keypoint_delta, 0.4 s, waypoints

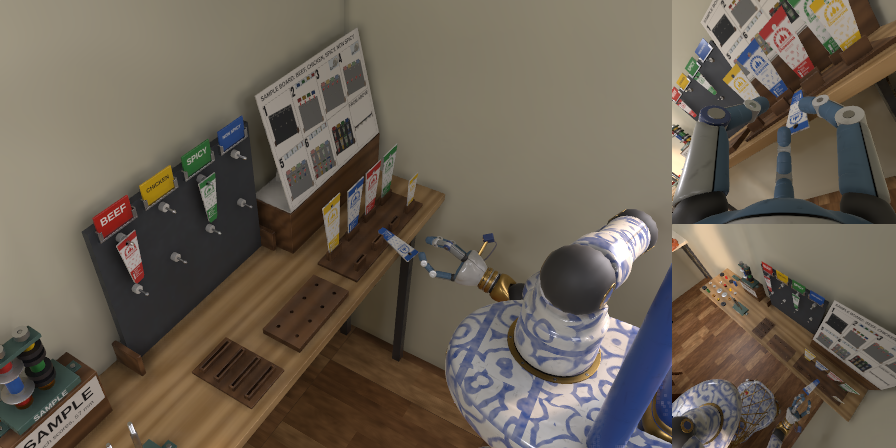R 230 1056 1137, -84 -22 50, 0 92 39, 39, tips 0 -28 147, 24 14 146, -24 14 146. Base. Camera 1088, 0 65 76, 100 0 0

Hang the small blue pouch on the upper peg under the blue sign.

R496534488512496516495489491t500505499i495498499m505498499 B500500500
